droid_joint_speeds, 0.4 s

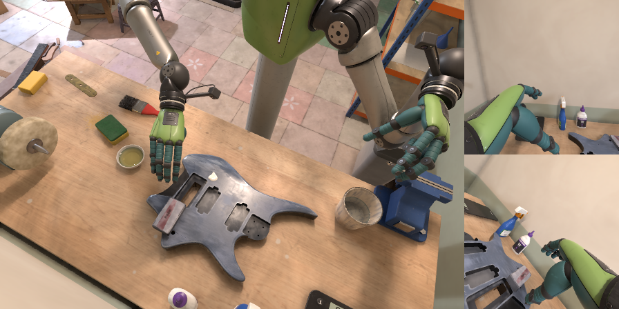R joints 87 13 -97 91 23 -34 67, 610 172 180, 41 34 -85, 55 65 52, 92, tips 15 -6 124, 21 100 125, 4 101 125, -12 101 122, -27 99 105. L joints -4 46 71 137 64 -90 48, 348 497 371, 72 -23 -66, -61 -67 -43, 96, tips 15 12 123, 23 -106 124, 6 -106 125, -10 -40 66, -21 -39 60. Camera 750 473 788, -38 -33 -86, -73 68 7

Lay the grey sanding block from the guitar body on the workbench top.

[0.17, -0.24, -0.38, -0.39, -0.09, 0.55, -0.54, 0.08, 0.000, 0.007, 0.000, 0.000, -0.007, 0.000, 0.000, 0.000, 0.000, 0.000, -0.003, 0.000, 0.000, 0.000, 0.000, 0.00, 0.00, 0.00, 0.00, 0.00, 0.00, 0.00, 0.00, 0.000, 0.000, 0.000, 0.000, 0.000, 0.000, 0.000, 0.000, 0.000, 0.000, 0.000, 0.000, 0.000, 0.000, 0.000]
